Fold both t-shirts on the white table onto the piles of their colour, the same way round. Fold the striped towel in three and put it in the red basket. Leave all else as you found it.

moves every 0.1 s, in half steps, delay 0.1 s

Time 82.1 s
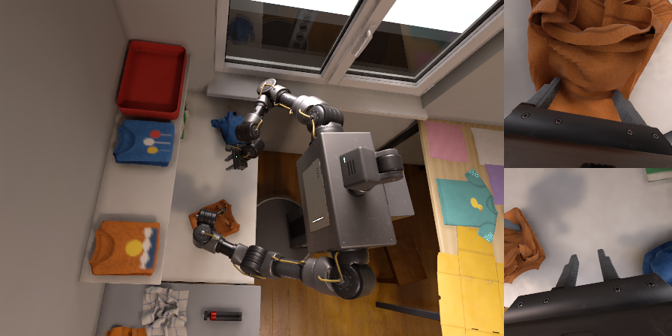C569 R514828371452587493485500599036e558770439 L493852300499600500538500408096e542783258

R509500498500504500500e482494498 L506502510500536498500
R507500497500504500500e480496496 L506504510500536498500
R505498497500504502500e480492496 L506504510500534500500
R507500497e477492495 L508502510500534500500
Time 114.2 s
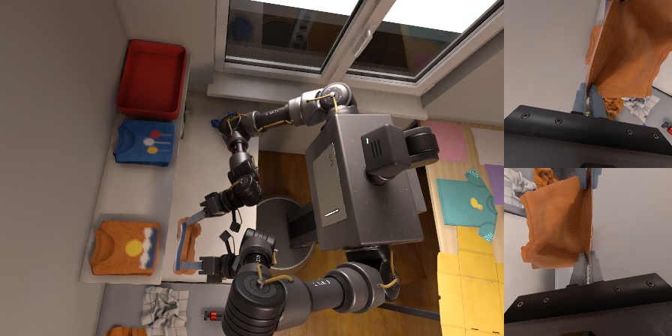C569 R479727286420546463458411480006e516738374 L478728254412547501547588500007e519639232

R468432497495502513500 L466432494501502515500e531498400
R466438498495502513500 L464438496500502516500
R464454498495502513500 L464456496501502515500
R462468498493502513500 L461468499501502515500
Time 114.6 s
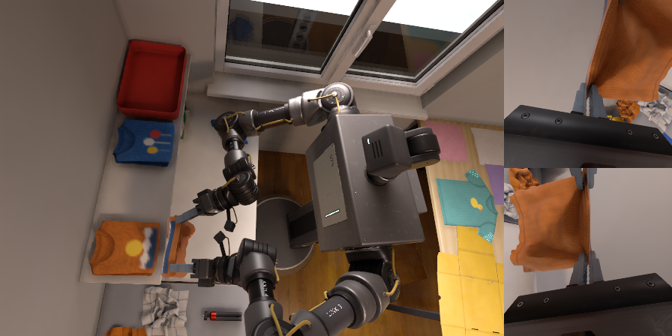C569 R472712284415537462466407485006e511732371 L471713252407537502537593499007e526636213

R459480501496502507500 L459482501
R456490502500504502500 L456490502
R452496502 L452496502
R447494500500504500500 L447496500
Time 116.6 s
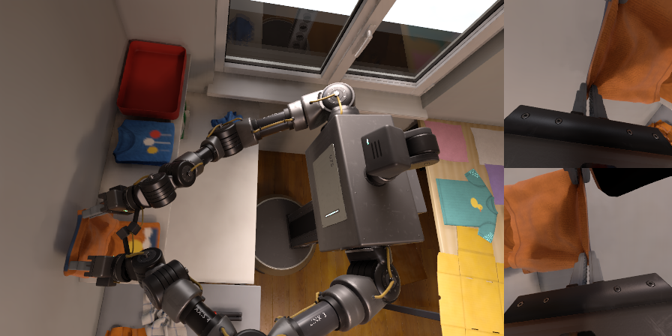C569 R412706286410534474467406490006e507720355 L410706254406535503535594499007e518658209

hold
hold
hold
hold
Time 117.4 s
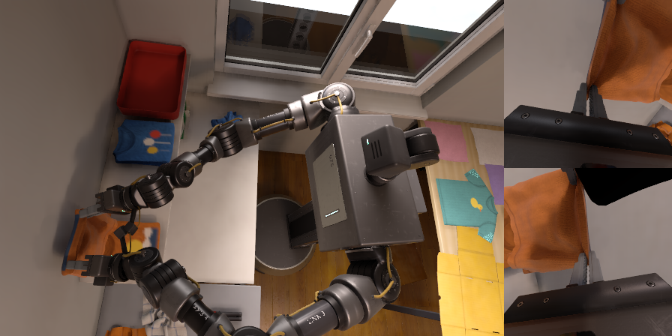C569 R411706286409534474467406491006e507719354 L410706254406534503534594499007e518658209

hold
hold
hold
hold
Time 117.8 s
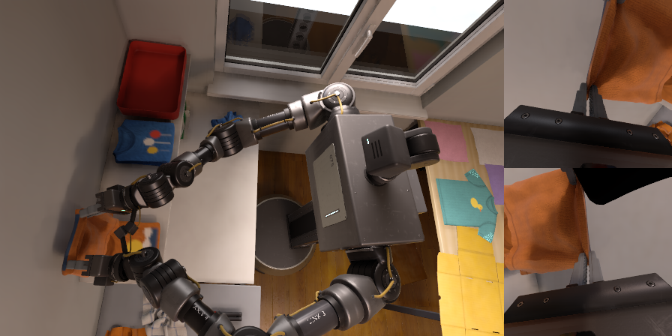C569 R411706286409534474467406491006e507719354 L410706254406534503534594499007e518658209

hold
hold
hold
hold
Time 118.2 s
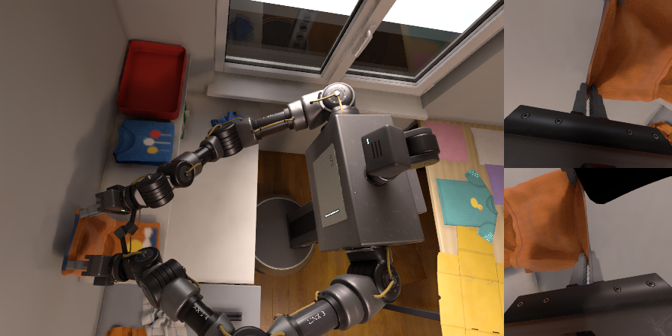C569 R411706286409534474467406491006e507719354 L410706254406534503534594499007e518658209

hold
hold
hold
hold
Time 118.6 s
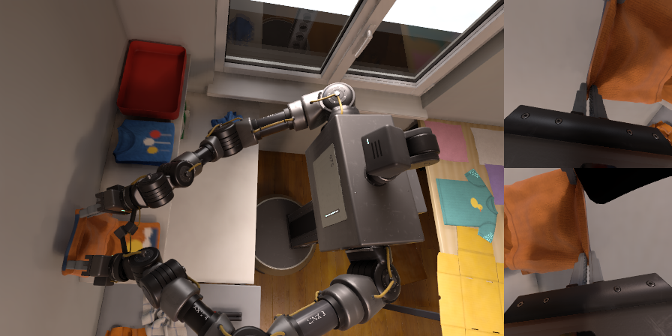C569 R411706286409534474467406491006e507719354 L410706254406534503534594499007e518658209

hold
hold
hold
hold
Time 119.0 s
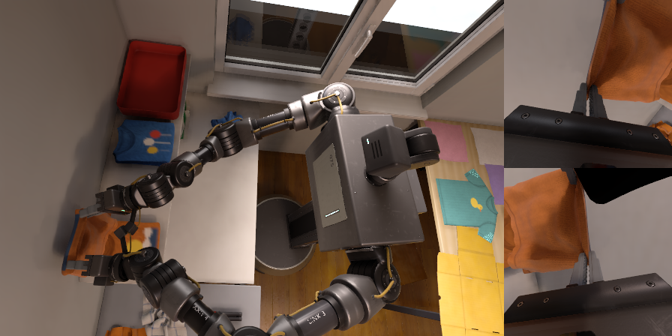C569 R411706286409534474467406491006e507719354 L410706254406534503534594499007e518658209

hold
R493508503500502498500 L492506500
R487516503500504498500 L484516500
R483520502500506500500 L477522501500500498500
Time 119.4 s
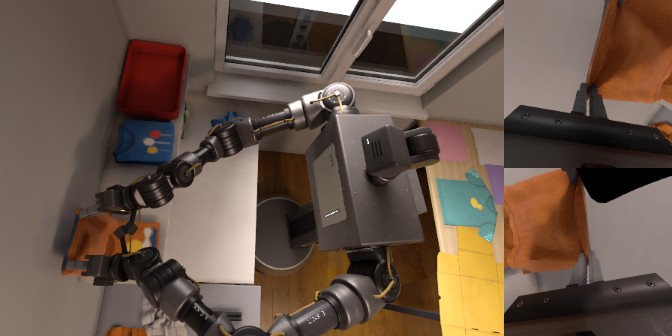C569 R411706286410534475467406491006e507719354 L409706254406534503534594499007e517658210

R482524500500506500500 L475524501
R485524501500504498500 L481526502500500498500e492512519
R491524502500504498500 L489524502e493512515
R502524502 L498522500
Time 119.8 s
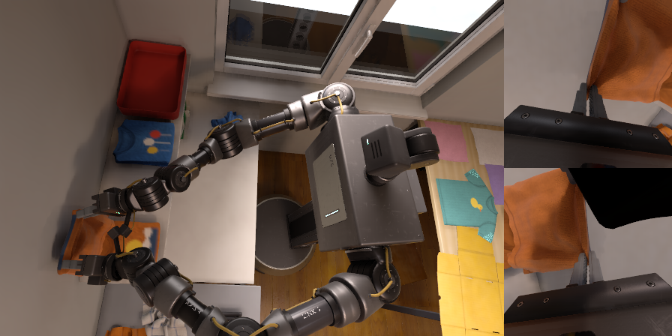C569 R407711287409535478466406492006e507718353 L404712254407536503536593499007e515662213

R508524500500502498500 L508524500500500498500
R513524499 L515524499
R517524498 L519524498
R520526500500500498500 L521526499
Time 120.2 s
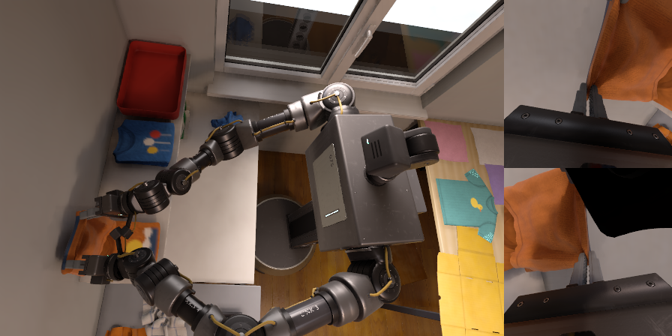C569 R408717287409536480464407492006e508720353 L405717255407537504537593499007e514665213

R520524500 L523526499498500498500
R522526501500500498500 L523526499
R524526501 L525524499500500498500
R524526501500500498500 L527526500500500498500e505502489
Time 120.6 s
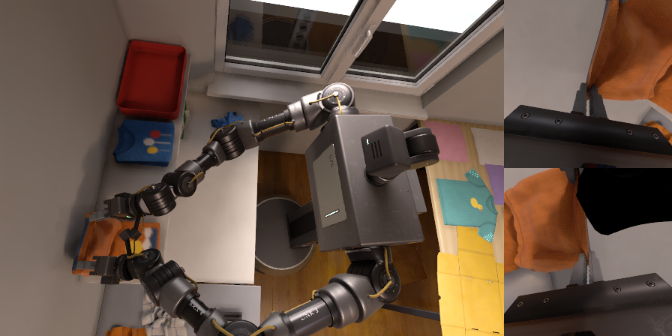C569 R412722286410538480463407492006e509724355 L410723254407538503538593499007e515667210

R527526500 L527526498e504500491
R531526499500500498500 L529526498
R531526499 L531526499500500498500
R531528501500500498500 L533526499
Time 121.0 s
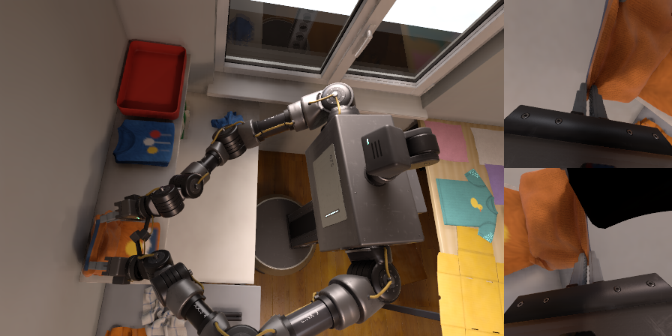C569 R418728286410539480462408491006e511729357 L416728254408539504539592499007e516668208

R531528499500500498500 L533528499498500498500e507520479
R531528499500500498500 L531528499498500498500e507526477
R529528500 L529528498e504524482
R516516500 L516516500e502512492
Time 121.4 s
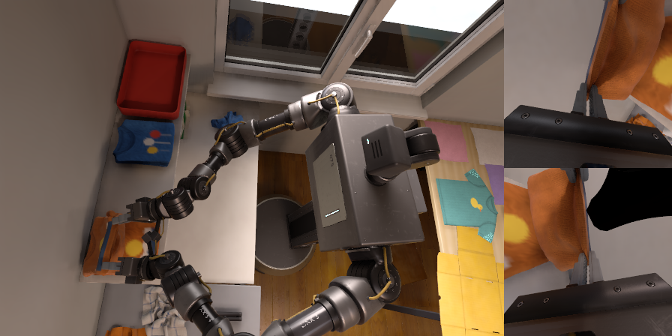C569 R425734286411540480461408491006e513733360 L423734254409540504540591498007e517672203

L506506501500500498500e500504498
hold
R500498502500500498500
hold
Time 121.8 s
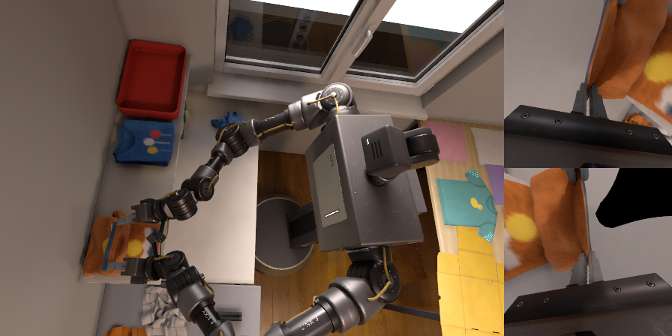C569 R427736286411540480461408491006e514734361 L425736254409541504541591499007e518673202

hold
hold
R500500500
R506508499 L506506499
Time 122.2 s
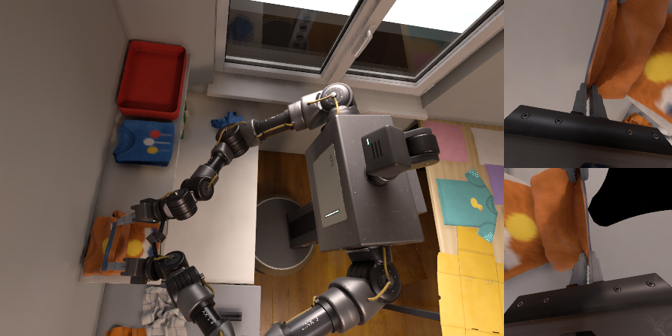C569 R427736286411541480460409491006e514734361 L425736254409541504541591499007e518673202

R518518500 L518518500
R529528500 L529528498
R531530499500500498500 L531530499500500498500
R529530500 L529530498
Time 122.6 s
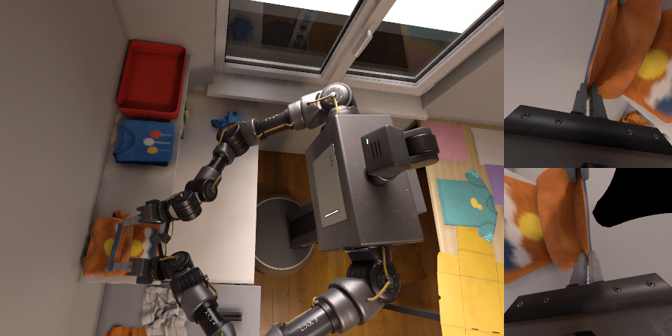C569 R431741286411541480460409491006e515736363 L429741253409541504541591499007e518675201

R529530500500500498500 L529532498498500498500
R527532500500500498490 L529532500498500498500
R527530500500500498500 L527530500e509528486
R527530500500500498500e511514505 L527532498500500498500e508532483
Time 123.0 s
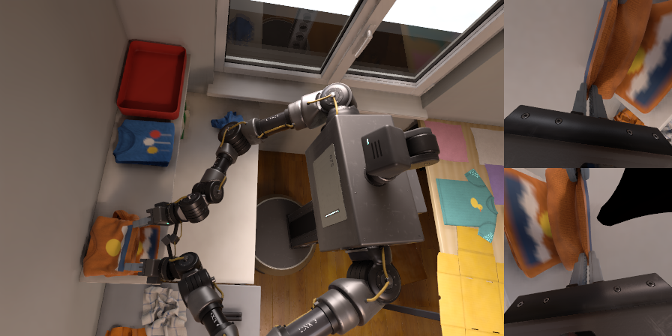C569 R437747286412542480459409491005e516739365 L435747253410543504543590498007e519678199

R525528499 L525528497500500498500
R525528499500502498500 L525528499500500498500
R522526501 L525526499
R522526501500500498500 L523528499
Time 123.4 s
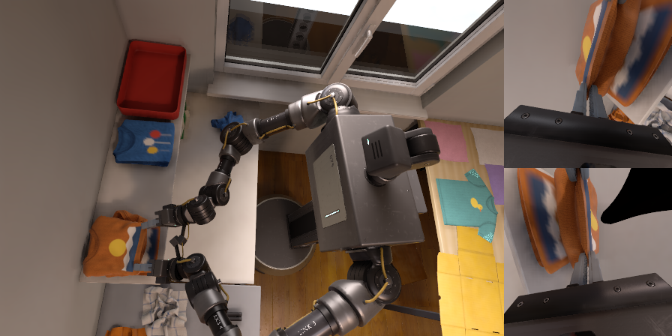C569 R442753285412544481457410491005e518741366 L441753253410544504544590499007e520683196

R520526500 L520526500498500498500e507526489
R521526499500500498500 L520524500e509530486
R519524498 L521524499e508526490
R516520500500500498500 L517520498e502512498
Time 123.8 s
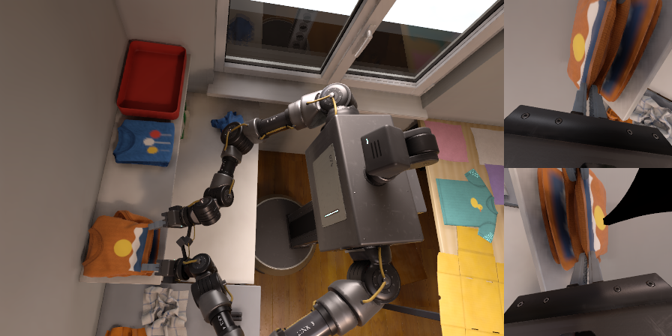C569 R446759285413545480456410490005e519743367 L445759253411545503545589498007e522689195

R514520501 L515520499500500498500
R510514500 L510514502
R506506501 L506506501
hold
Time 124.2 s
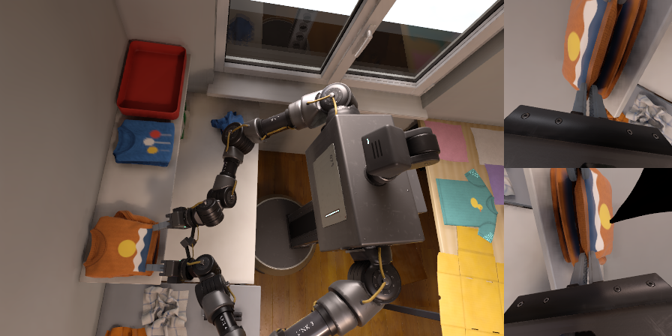C569 R449762285413545480456411490005e520743367 L448762253411546503546589499007e522691194

hold
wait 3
R500498500500500500517 L500498500500500500515
R500494500 L500496500
R500494500 L500496498
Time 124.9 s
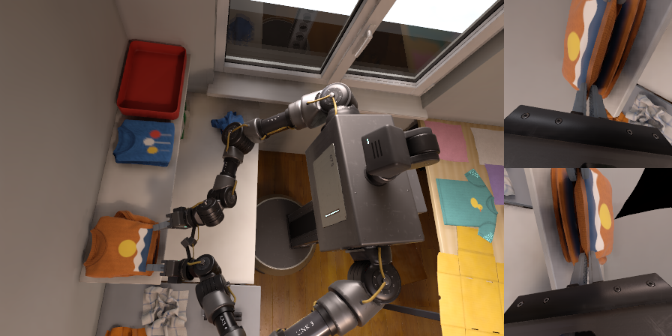C569 R449762285413545480456411490005e520743368 L448762253411545504545589499007e522691194

R502494500 L502494498
R508494502 L506494499
R514494501 L512494501
R520496502 L520496500
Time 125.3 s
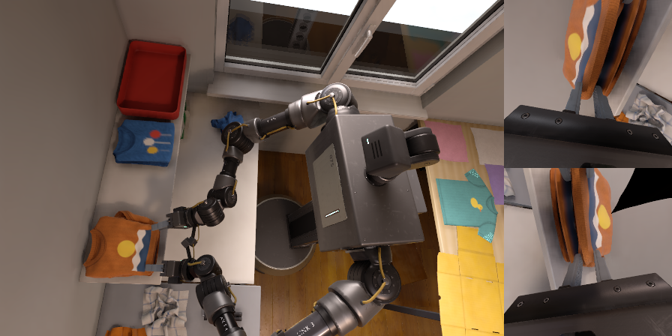C569 R450761285413545480456411490022e519743368 L448761253411546504546589499022e523690193

R524496503 L527496500e509506488
R528496504 L529496500e515514481
R530494505 L527494498e515510481
R530488505500498498500 L529486498500500498500
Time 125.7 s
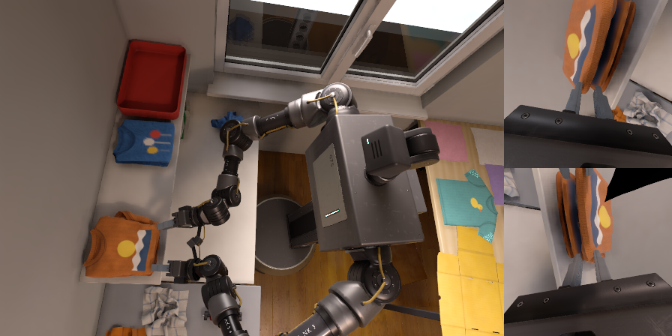C569 R455760286413545480456411490022e517741369 L454760253411546503546589499022e525691191

R529480507501496496500 L531478501499500496500
R529468509501496494500 L530468503499500496500
R530458511501496494500 L528460504499500496500
R524450510501496496500 L522452503501500496500
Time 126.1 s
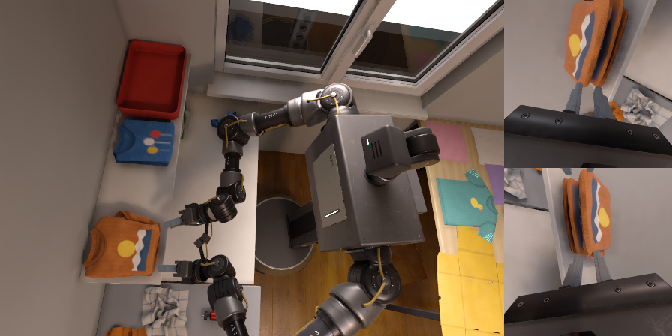C569 R461756287415547479454412489022e515737372 L460756253412548504548588498022e528691186

R516448510503496497500 L516448502501500496500
R502444511503496497500 L502442500499500496500e484466517
R492438510501496496500 L489438504499498496500e472448533
R481434510501496496500 L480434508499498496500
